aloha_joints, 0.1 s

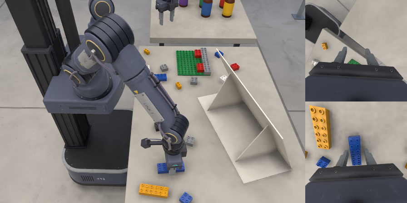R joints 32 32 -8 102 -20 35 -29, 378 -458 25, 0 0 -100, -12 99 0, 47. L joints 17 15 -1 117 -27 45 -55, 366 334 123, 0 0 -100, 82 57 0, 55. Torso joints 455. Base. Camera 328 -894 851, -2 67 -75, 100 3 0
[0.296, 0.254, -0.018, 2.037, -0.465, 0.792, -0.957, 0.50, 0.558, 0.554, -0.135, 1.786, -0.357, 0.619, -0.514, 0.43, 0.455, 0.000, 0.000, 0.000]

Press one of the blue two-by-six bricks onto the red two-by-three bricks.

[0.296, 0.254, -0.018, 2.037, -0.465, 0.792, -0.957, 0.50, 0.560, 0.567, -0.136, 1.786, -0.358, 0.605, -0.511, 0.43, 0.455, 0.000, 0.000, 0.000]
